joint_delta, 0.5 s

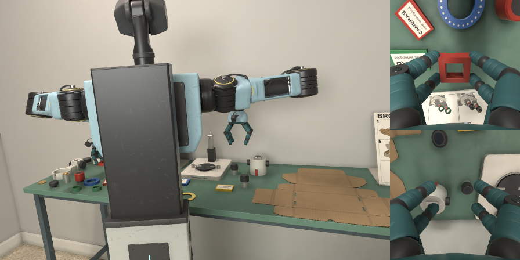R joints 114 82 -117 126 90 -85 -27, 377 -317 960, 0 0 -100, 34 94 0, 50, tips 19 -33 131, 19 33 131, -19 33 131, -19 -32 131. L joints 91 57 -110 85 92 -70 -89, 514 342 862, 0 0 -100, 45 89 0, 37, tips 19 26 130, 19 -27 131, -19 -27 131, -19 26 131. Torso joints 703. Base. Camera -794 -157 1262, 98 2 -20, 1 -100 -7

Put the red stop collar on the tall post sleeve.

R501500501500501499500499t500500500i500500500m500500500r500499500 L574557501760469437701485t500488497i500519494m500520493r500480494 B500500500
